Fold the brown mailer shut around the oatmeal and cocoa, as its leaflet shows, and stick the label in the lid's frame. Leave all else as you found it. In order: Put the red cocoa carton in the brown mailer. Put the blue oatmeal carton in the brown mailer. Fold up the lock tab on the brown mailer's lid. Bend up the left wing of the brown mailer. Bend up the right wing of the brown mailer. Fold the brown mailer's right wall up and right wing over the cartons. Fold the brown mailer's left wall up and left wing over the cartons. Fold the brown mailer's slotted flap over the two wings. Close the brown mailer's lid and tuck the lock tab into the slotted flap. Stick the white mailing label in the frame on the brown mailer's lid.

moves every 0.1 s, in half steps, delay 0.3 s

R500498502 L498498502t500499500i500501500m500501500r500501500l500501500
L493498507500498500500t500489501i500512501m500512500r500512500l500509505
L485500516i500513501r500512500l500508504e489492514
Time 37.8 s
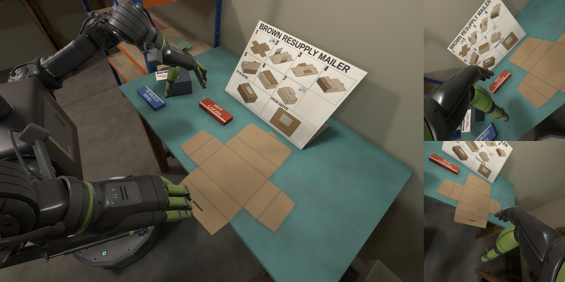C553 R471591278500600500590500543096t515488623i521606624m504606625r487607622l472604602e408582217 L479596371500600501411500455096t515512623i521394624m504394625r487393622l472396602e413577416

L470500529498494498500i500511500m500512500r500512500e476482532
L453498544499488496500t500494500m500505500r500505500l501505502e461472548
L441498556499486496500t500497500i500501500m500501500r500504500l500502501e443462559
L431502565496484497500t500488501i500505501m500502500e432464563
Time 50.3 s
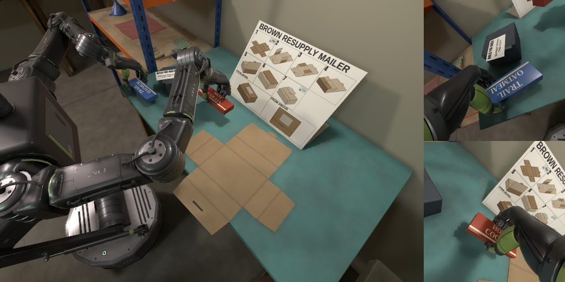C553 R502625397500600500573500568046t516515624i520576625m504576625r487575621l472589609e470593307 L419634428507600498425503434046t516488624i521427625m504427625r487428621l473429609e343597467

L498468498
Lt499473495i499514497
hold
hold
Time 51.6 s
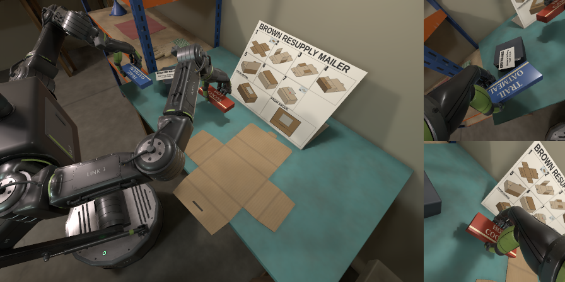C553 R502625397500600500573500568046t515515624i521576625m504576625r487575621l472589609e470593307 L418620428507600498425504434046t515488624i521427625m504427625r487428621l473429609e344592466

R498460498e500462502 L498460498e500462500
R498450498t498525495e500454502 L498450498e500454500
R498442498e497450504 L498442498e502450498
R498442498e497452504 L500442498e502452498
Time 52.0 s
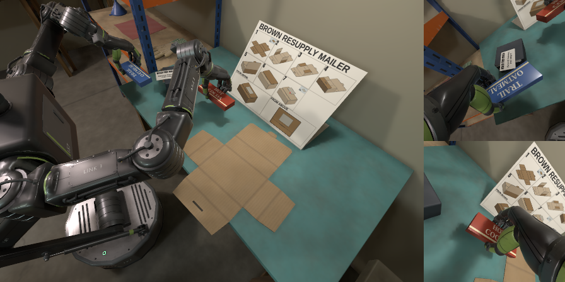C553 R502620397500600500573499568046t515515624i521576625m504576625r487575621l472589609e470587307 L418615428507600498425504434046t515488624i521427625m504427625r487428621l473429609e344587466

R499450496e500456502 L501450496e502456498
R501458496e500460502 L499458496t499473495m501508498l499501500e500460500
R500460498e500462502 L498460498e500462500
R498458498e500460502 L498456498e500460500
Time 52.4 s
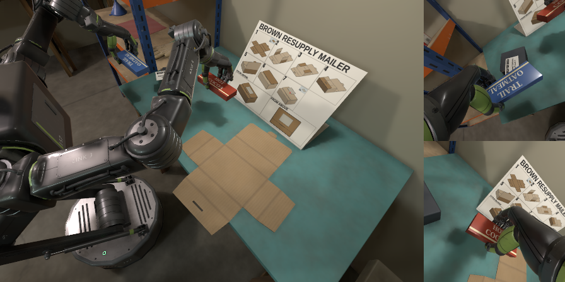C553 R502608397500600500573500568046t514514624i521575625m504576625r487576621l472589609e470577307 L418604428507600498425504434046t515488624i521427625m504427625r487428621l473429609e344576465

R498456498t501526495i500486498e500460502 L498456498l500502499e500458500
R499456496e500458502 L499456496e500458500
R499464496e500462500 L499464496e500462500
R498476498e502472500 L498476498e500470502
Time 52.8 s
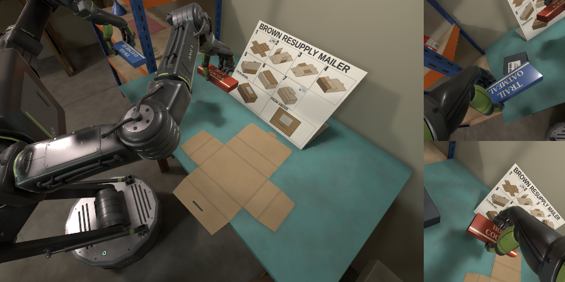C553 R502599397500600500573500568046t514514624i521575625m504576625r487576621l472589609e470568307 L418595428507600498425504434046t514488624i521427625m504427625r487428621l471429609e344567465

hold
Ll502502500
R499498496
hold
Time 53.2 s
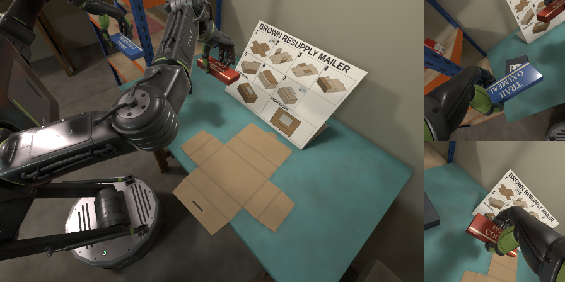C553 R502594397500600501573499568046t514514624i521575626m504576625r487576621l472589609e470561306 L418590428507600498425504434046t514488624i521427625m504427625r487428621l471430609e344561466

L499494496
B501498499
B504491495
B509479489
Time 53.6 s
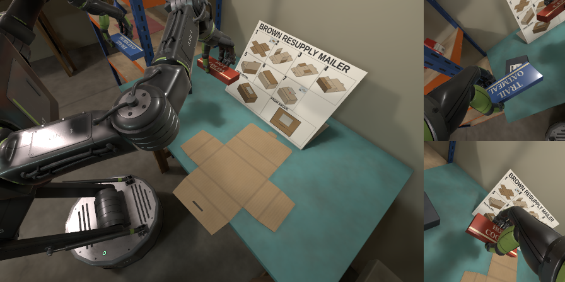C553 R502594397500600500573499568046t514514624i521575626m504576625r487576621l472589609e470562306 L417590428507600498425504434046t514488624i521427625m504427625r487428621l472430609e344561466

B514467482
Rt502526495i500486497 B517456477
B520448473
B522445471
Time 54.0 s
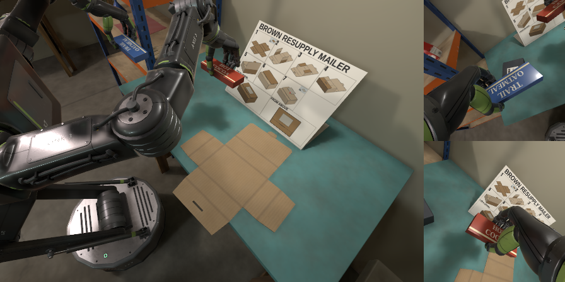C553 R510594387501600500575499566046t514514624i521575626m504576625r487576621l472589609e476562296 L426590421507600498423504436046t514488624i521427625m504427625r487428621l472430609e356561460

B522445470
B520449472
B518455476
B514465481
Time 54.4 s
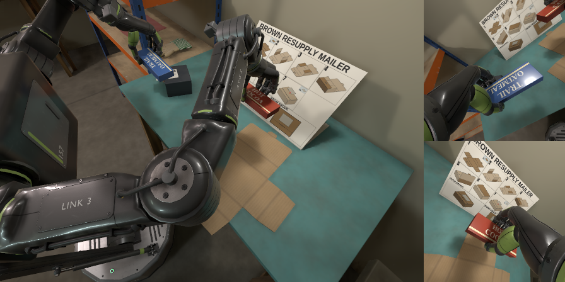C553 R534595355500600501581500559046t515514624i521575626m504575625r487576621l472589609e491562269 L454590396506600498418504443046t514488624i521427625m504427625r487428621l472430609e385561443

B510476487
B504489494
hold
hold
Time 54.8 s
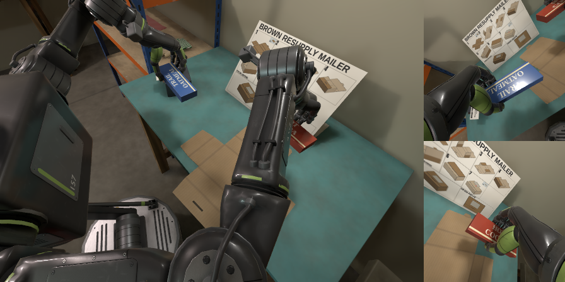C553 R548595332500600501584499554046t515514624i521575626m504575625r487576621l472589609e499562250 L470590378506600498415504448046t514488624i521427625m504427625r487428621l472430609e404561429

hold
hold
hold
hold
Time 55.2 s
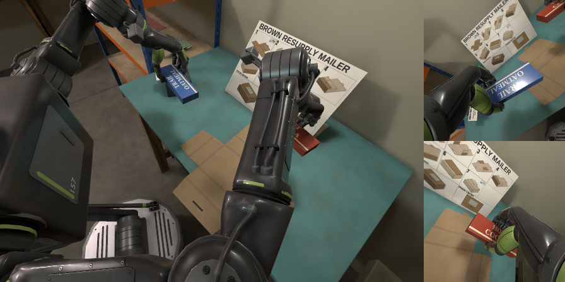C553 R547594334501600500584499554046t515514624i521575626m504575625r487576621l472589609e499562250 L469590380507600497415504448046t514488624i521427625m504427625r487428621l472430609e404561429

hold
hold
hold
R490508496500498500500
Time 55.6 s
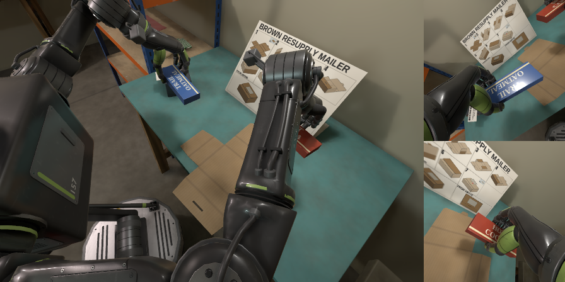C553 R548594333500600500584500554046t515514624i521575626m504575625r487576621l472589609e499562250 L470590379506600497414504448046t514488624i521427625m504427625r487428621l472430609e404561429

R480520494500496500500
R466540492500494500500
R452556492500490500500
R440568490500488502500
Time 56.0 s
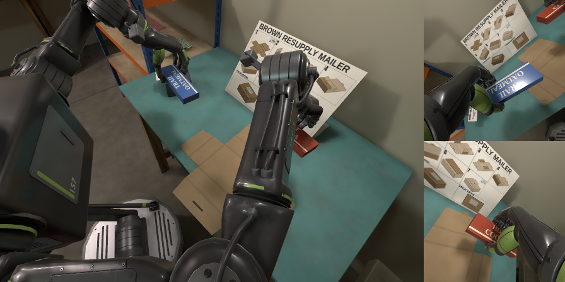C553 R546597333501600500584500555046t515514624i521575626m504575625r487576621l472589609e500563248 L470590379506600497414504448046t514488624i521427625m504427625r487428621l472430609e404561429

R432574490500488502500
R432578490500486500500e502534472
R432578490500486500500e500530472
R438570490500488502500 Lm500508498r501502500l502501500
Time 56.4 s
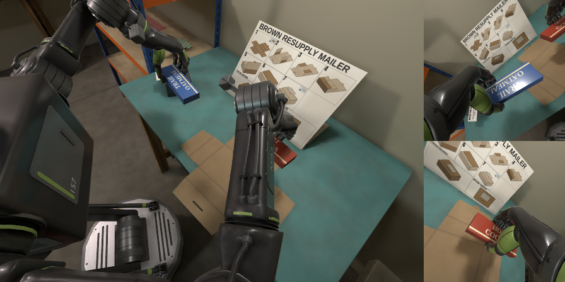C553 R533611331500600500579500562046t515514624i521575626m504575625r487576621l472589609e501571241 L470590379506600497414504448046t514488624i521427625m504427625r487428621l472430609e404561429

R446560492500490502500
R460542494500492502500
R474526496500494502500
R488512496
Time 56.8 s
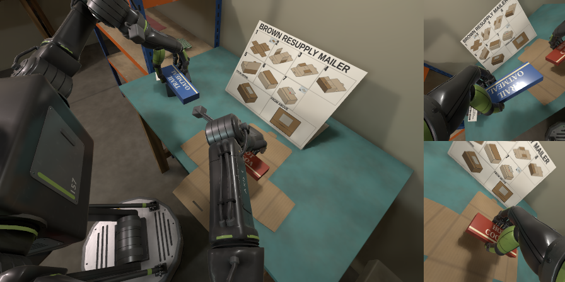C553 R520628330500600500573500569046t515514624i521575626m504575625r487576621l472589609e501578236 L470590379506600497415504448046t514488624i521427625m504427625r488427621l472429609e404562429

hold
hold
hold
R500506498
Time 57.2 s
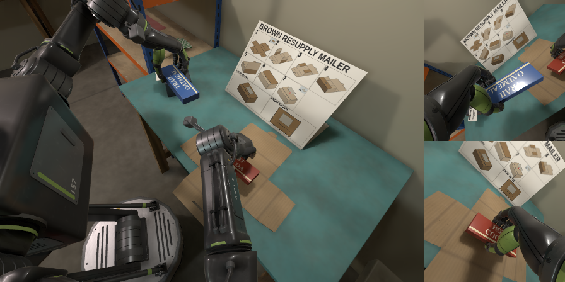C553 R517632330500600500571500571046t515514624i521575626m504575625r487576621l472589609e501580236 L470590379506600497415504448046t514488624i521427625m504427625r488427621l472429609e404562429

R502516498
R504526498
R504532498
R502534498
R500528498
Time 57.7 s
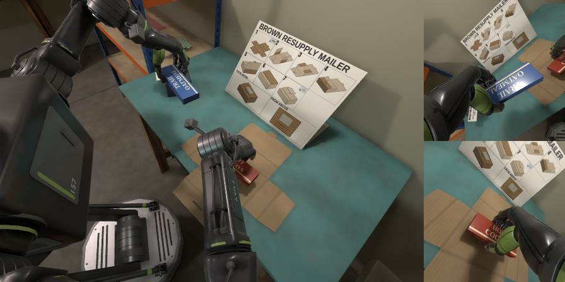C553 R517635330499600500571501571046t515514624i521575626m504575625r487576621l472589609e501582236 L470590379506600497414504448046t514488624i521427625m504427625r488427621l472429609e404562429

R500518498502500498500 Lt501473495r500502500l501501500
R500508498
R498502498
hold
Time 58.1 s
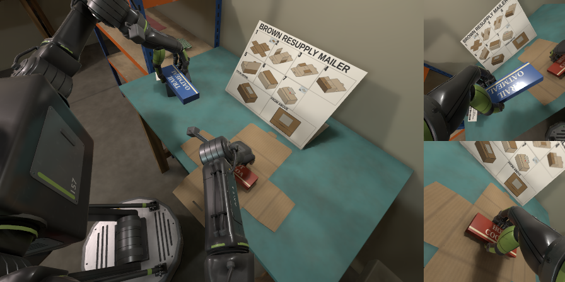C553 R518642330500600500571500571046t515514624i521575626m504575625r487576621l472589609e500586236 L470590379506600497414504448046t514488624i521427625m504427625r488427622l472429609e404562429

hold
Rt501520497i499489498m501494499r500498500
Rt500507500i500496500m500498500r500499500 Lt501475496i500512497m500507498
Rt500499500i500501500m500501500r500501500l500501500 Lt501477496
Rt500497500i500503500m500503500r500503500l500503499 Lt501478497i500511498
Rt500496500i500505500m500505500r500505500l500505498
Rt500485499i500519499m500517499r500517500l501508496 Lm500506499
Rt500485499i500519499m500518499r500518500l500512494 Lt500479497
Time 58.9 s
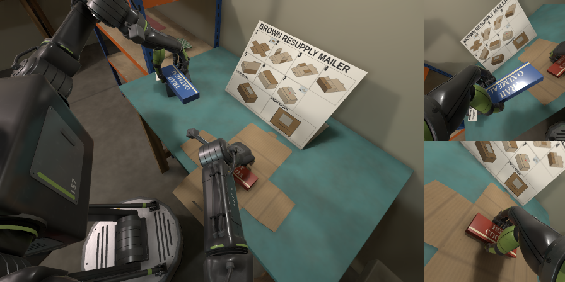C553 R518643330500600500571500570049t515512625i521577626m504577626r487576622l472590609e500587236 L470590379506600497414504448046t515489624i521427625m504427625r488427622l472429609e404562429

Rt500490500i500513500m500513500l499509496 Lr499502500
Ri500503500l499505498
Rl499499501
Rt500501500
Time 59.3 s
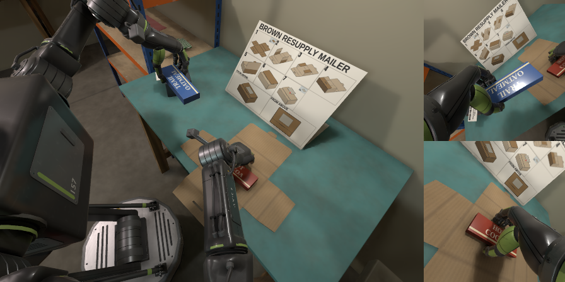C553 R518643330500600500571500571081t515498624i521595625m504594625r487594622l473597606e500587236 L470590379506600497415504448047t515489624i521426626m504427626r488427622l472429609e404562429

R498492498
R500482498
R500464496e502472500
R504448490 Le500498500
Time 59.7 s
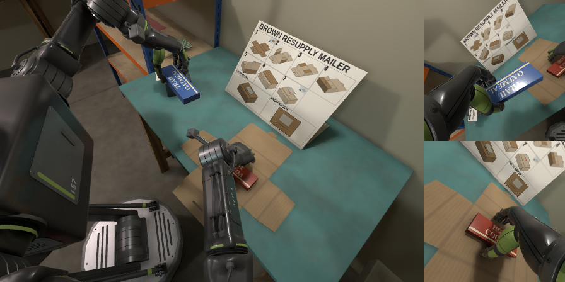C553 R518642330500600500571500571083t515498625i521596625m504596625r487596622l472598606e500586236 L470590379506600497415504448047t515489624i521426626m504427626r487427622l472429609e404562429

R512442476500494500500e498468474
R526440462504488498500 Lt499480497i499510498
R542458442504484498500 Lr501503500
R554464426506480498500 L500498496
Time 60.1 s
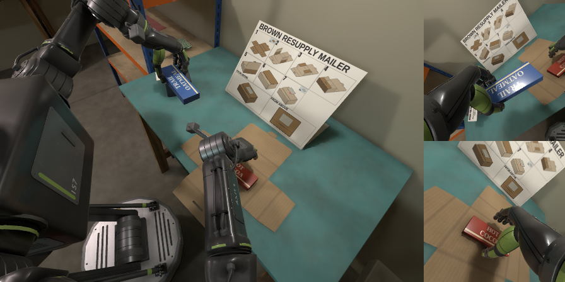C553 R519632328501600501570499572083t515498624i521596625m504596625r487596622l472598606e500580233 L470590379506600497414504448047t515489624i521426626m504427626r487427622l472429609e404561429

R560470418508478496500 L506502490
R564474416508476496500 L514512480500498500500
R566476416506474496500 L530524464500494500500
R566476416506476496500 L544536452500492500500
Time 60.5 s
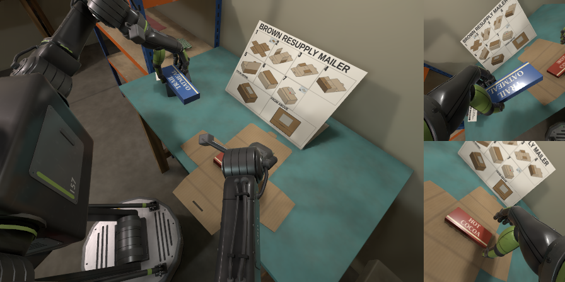C553 R531624313502600505559494581083t515498624i521596625m504596625r487596622l472598606e496579217 L471590378506600497414504448047t515489624i521426626m504427626r488428622l472429609e405561429

R564476414508476496500 L552544442500492500500
R562476416508476496500 L556548436500490500500
R558478422506476496500e494504490 L558552434500490500500
R550478432504478496500 L558552436500490498500e594504442
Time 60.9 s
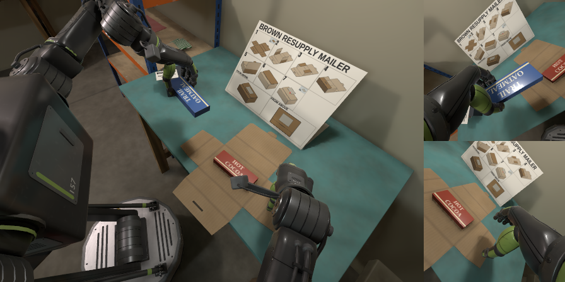C553 R545619294504599512542488590083t515498624i521596625m504596625r487596622l472598606e490581207 L480598369506600498417504444047t515489624i520426626m504427626r488428622l472429609e422559424

R536482452502486496500 L558550436498490498500e588508436
R520488472502492496500 L558550436498490498500e582516434
R508496488 L558552438500490500500e576524430
R500496498500498500500 L556550438500492500500e568526426
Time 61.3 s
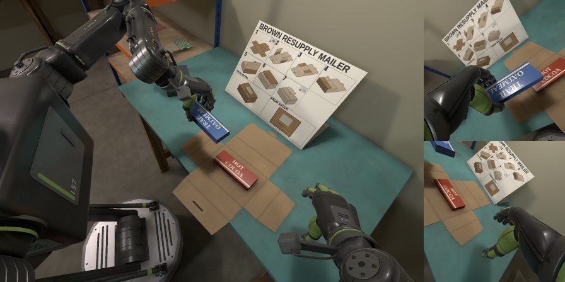C553 R556615279504599517528483594083t515498624i521596625m504596625r487596622l472598606e490581206 L494610354506600498422504437047t515489624i520426626m504427626r488428622l472429609e443560410

R496496502 L552546442500492498500
L546538450498492498500
L532526466498494498500
L518516480
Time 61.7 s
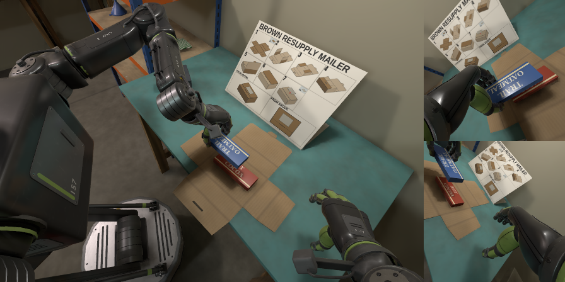C553 R558615278504598517526482595083t515498624i521596625m504596625r487596622l472598606e490582206 L507622340506600499427504432047t515489624i520426626m504427626r488428622l473429609e458566394

L506506492
hold
hold
hold
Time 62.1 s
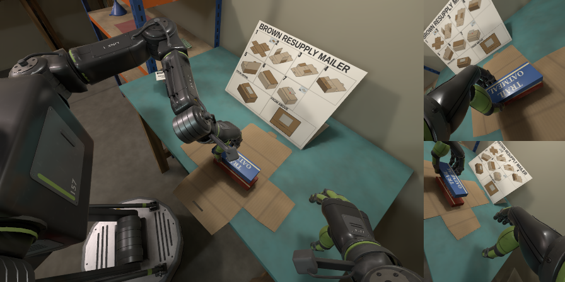C553 R558615278504598517526482595083t515498624i521596625m504596625r487596622l472598606e490582206 L512627334506600499429504430047t515489624i520426626m504427626r488428622l473429609e463569388

hold
L498496502500498500500
R498498504 L498496504
L496496504
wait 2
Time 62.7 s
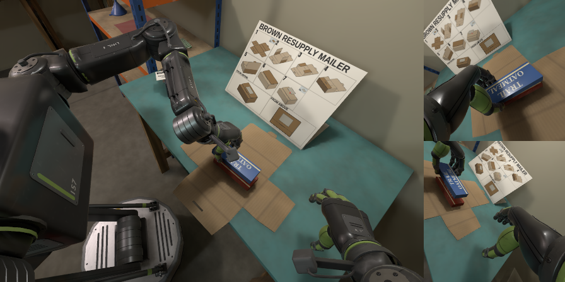C553 R558615278504598517526482595083t515498624i521596625m504596625r487596622l472598606e490582206 L512627335506600499429504430047t515489624i520426626m504427626r488428622l473429609e463569388

Li500510498r500504499l500501500
L498498502
L502506504
L504516506
L506526506
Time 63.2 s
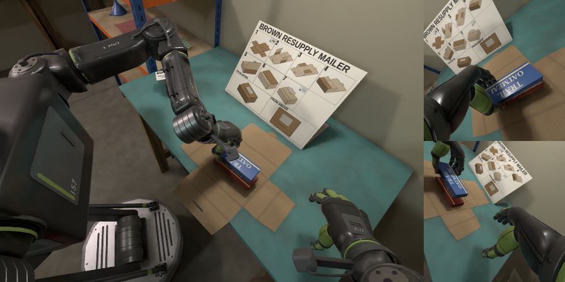C553 R558615278504598517526482595083t515498624i521596625m504596625r487596622l472598606e490582206 L512626335506600499429504430047t515489624i521426626m504427626r488428622l472429609e463569388

L506534506
L504534504e502516500
L500528502e504512494
L498518502
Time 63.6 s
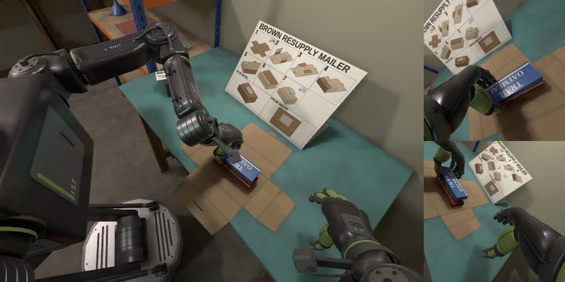C553 R558615278504598517526482595083t515498624i521596625m504596625r487596622l472598606e490582206 L514632336506600499429504430047t515489624i521426626m504427626r488428622l472429609e463573388

L498510502
hold
hold
Lt498485499i500507499m501505499r500502499
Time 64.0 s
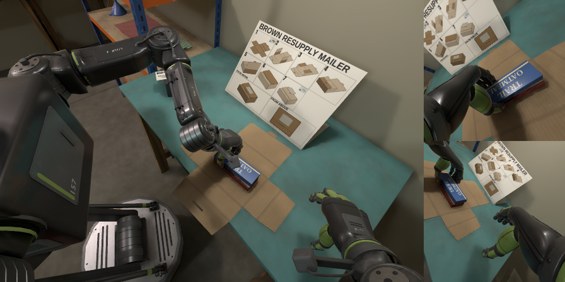C553 R558615278504598517526482595083t515498624i521596625m504596625r487596622l472598606e490582206 L514637336506600499429504430047t515489624i521427625m504427626r487428622l472429609e463575388

Lt499495500i500502500m500502500r500501500
Lt500501500i500499500m500499500r500499500l500499500
Lt500503500i500497500m500497500r500497500l500496500
Lt500504500i500495500m500495500r500495500l500494500
Lt500514499i500481499m500480499r500484500l499478498
Lt500513500i500480500m500479500r500482501l500478497
Lt500507500r500483499
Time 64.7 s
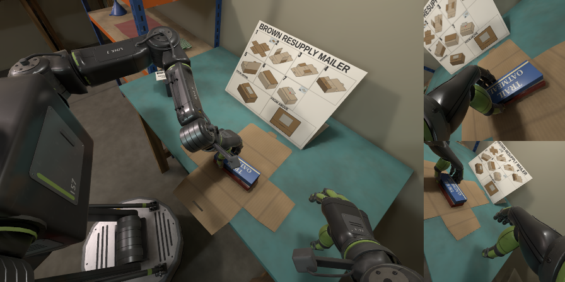C553 R558615278504598517526482595083t515498624i521596625m504596625r487596622l472598606e490582206 L514638336506600499429504430053t515492624i521424626m504424626r487425622l472425609e463575388

Li500495500m500495500
hold
hold
L496492504
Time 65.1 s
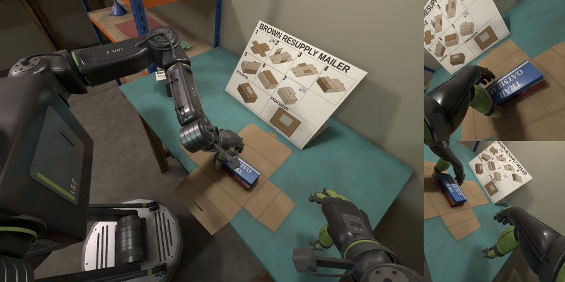C553 R558615278504598517526482595083t515498624i521596625m504596625r487596622l472598606e490582206 L514638336506600499429504430084t514503624i521404626m504404626r487405622l472404606e463575388

L492484508
R496498502 L484466516
R494500506498502500500 L474452528500504502500
R490508524494506502500 L466460546498512506500
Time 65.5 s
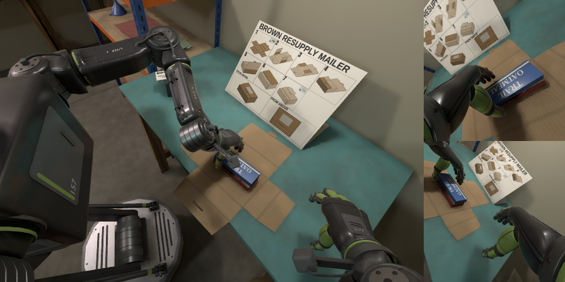C553 R558615278504598517526482595083t515498624i521596625m504596625r487596622l472598606e490582206 L514636337506600499429504430083t515503624i521404626m504404626r487404621l472404606e463574389

R484516544490510504500 L458476562496520510500e448482570
R478530570484516506500 L456494570496526514500e436488578
R472540586480520506500 L456510570496528514500
R470544590478522506500 L464528556498522510500
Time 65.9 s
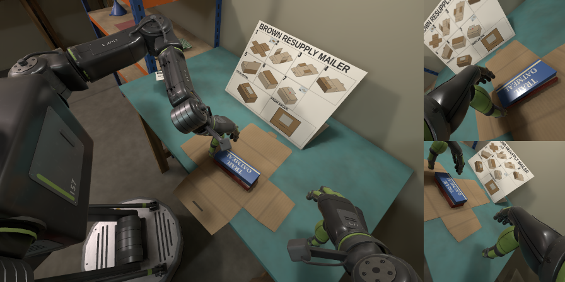C553 R556617283503599513530487594083t515498624i521596625m504596625r487596622l472598606e491581208 L507629346502600497423500436083t515503624i521404625m504404626r487404621l472404606e455569401

R472546584480522506500 L476542536498514506500
R478552564486518506500 L488548514498508504500
R486556540490512504500 L496546502500502502500
R492556518 L500536498
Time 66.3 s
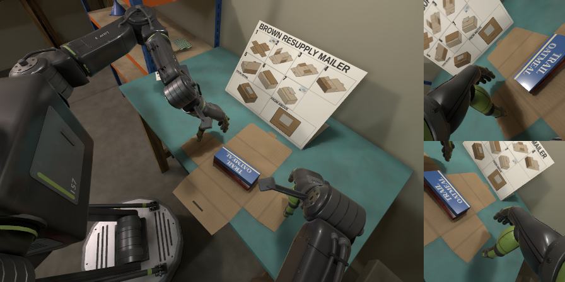C553 R550627301498600497545504589083t515498624i521596625m504596625r487596622l472598606e497579221 L499634358493600496414492450083t515503624i521404625m504404626r487404621l472404606e443572413

R496550504 L500526498
R498538498 L498516498
R498526500e502508506 L496512498m500499500
R498516500 Le504500496
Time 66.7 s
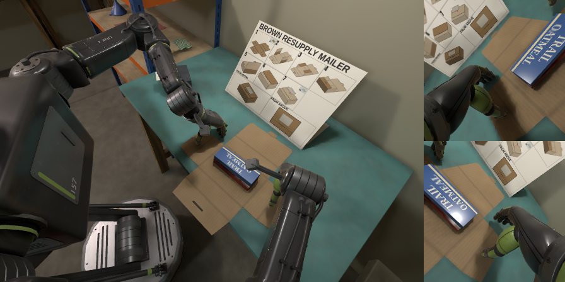C553 R549640307496600492550509586083t515498624i521596625m504596625r487596622l472598606e499583226 L499643359493600496414492450083t515503624i521404625m504405625r487404621l472404606e443577414

R500508500 L496510500m501498501
L496510500
hold
hold
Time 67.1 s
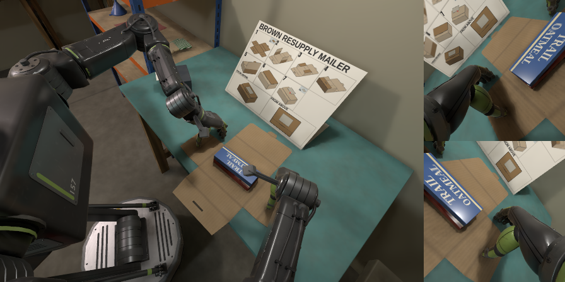C553 R549644307496600493550508586083t515498624i521596625m504595625r487596622l472598606e499584227 L499643359494600497413493450083t515503624i521404625m503405624r487404621l472404606e443576413

R496504498 L494508496m501497502
R494504496m500501500 L490506492
R488502490498502502500m500501500 L484502488
R480502482498504502500 L482502484496504504500
R474502476498504502500 L480502484496506504500
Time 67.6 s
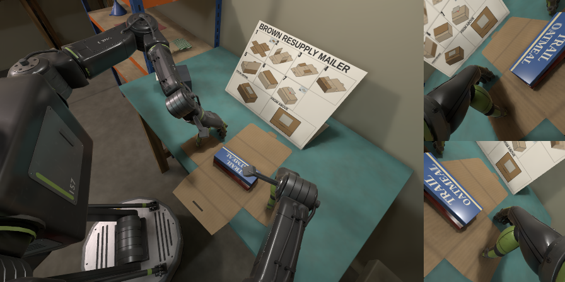C553 R548644307497600493550508586083t515498624i521596625m504596625r487596622l472598606e499585226 L499643359494600497414494450084t515503624i521404625m504404625r487404621l472404606e444576413

R470502472500506502500 L478502484498508504500m501505501
R468502472500508502500m500498501 L480502484498508504500m501506501
R468502472498506502500m500498501 L480502486498508502500m501507500
R470502474498506502500m500497501 L482504488498508502500m501506500
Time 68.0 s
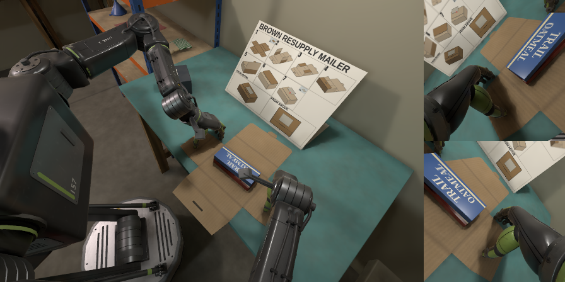C553 R545644304496600493552508585085t515498624i521597625m504598625r487596622l472598606e497584220 L496643356494600496412493452086t515503624i521404625m504399626r487404621l472404606e444576413

R472502476498506502500i500497501 L484502488500506502500i501501500m500505500
R476502482498506502500 L486500490500504504500m500505500
R484498486i501497500m501497500 L490496494498504502500
R492486494i501497500 L496486498
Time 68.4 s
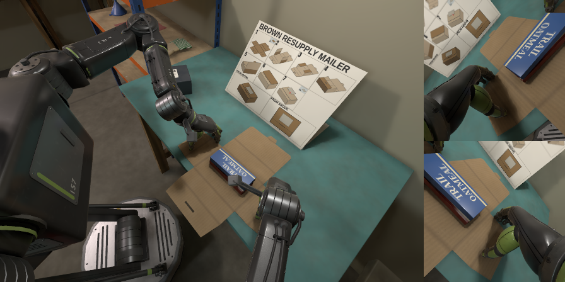C553 R539644298496600494557507582084t515498624i521598625m504597625r487596622l472598606e494583213 L493643353493600497410493458084t514503624i521404625m505403626r487404621l472404606e444577413

R500472500 L502472504
R506450506m500501500 L506450508m499499500e494470500
R508436510i499501500 L510436510m499497500e492460500
R508444508 L508444508
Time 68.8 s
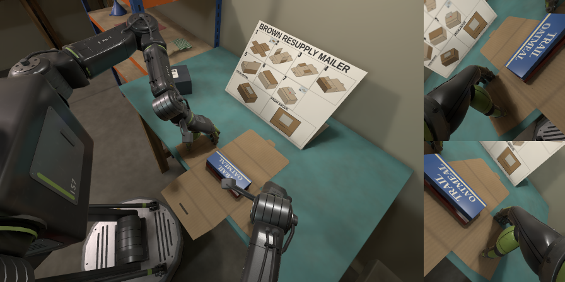C553 R536642296495600494558508581081t515498624i522595625m505594626r487596622l472598606e493582212 L492641352493600496409492460082t514503624i522405625m505407626r487404621l472404606e443575414

R506460506 L504460506
R502476504 L502478504
hold
hold
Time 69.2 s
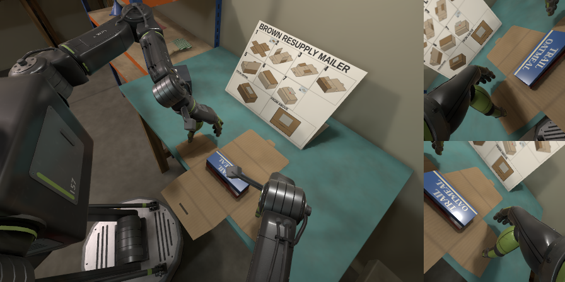C553 R538631298495600494558508581082t515498624i521595625m505595626r487596622l472598606e494578214 L493629354492600496409491460083t514503624i522405625m504405626r487404621l472404606e441569414

hold
hold
hold
L498500498
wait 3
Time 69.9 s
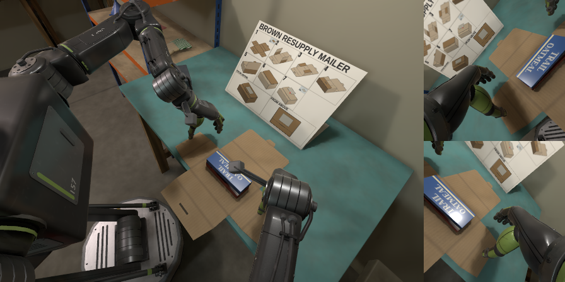C553 R539629298495600493558508581082t515498624i521595625m505595626r487596622l472598606e494577214 L494628354492600496409491460083t514503624i522405625m504405626r487404621l472404606e441568415

E506508
E523530
E543556
E554570
E547561
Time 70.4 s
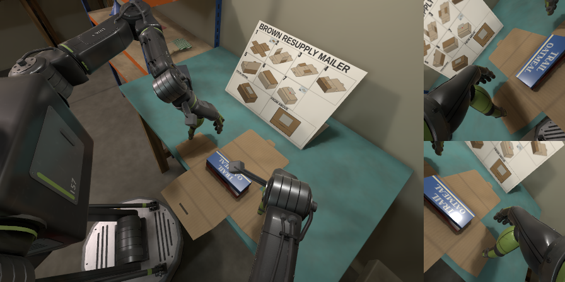C553 R539629298495600493558508581082t515498624i521595625m505595626r487596622l472598606e494577214 L494628354492600496409491460083t514503624i522405625m504405626r487404621l472404606e441568414

hold
hold
hold
hold
